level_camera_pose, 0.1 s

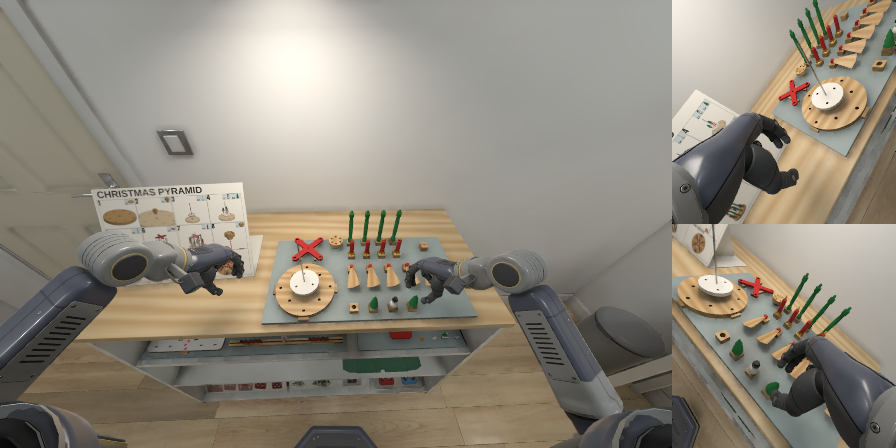R 214 519 314, -19 98 -9, -41 0 91, 35, tips 15 23 124, 24 73 125, 6 74 125, -10 40 65, -21 39 59. L -262 467 310, 0 100 0, -44 0 -90, 40, tips 15 -19 124, 24 -74 125, 6 -74 125, -10 -40 66, -21 -39 59. Base. Camera 619, 0 67 74, 100 0 0
R553630328481598491459500591035t500500500i500500500m500500500r500500500l500500500 L434617328500600500456500410040t500500500i500500500m500500500r500500500l500500500 B500500500

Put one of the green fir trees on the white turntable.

R554634329481598492459500591031t500502500i500498500m500498500l500500501 Li500501500m500501500
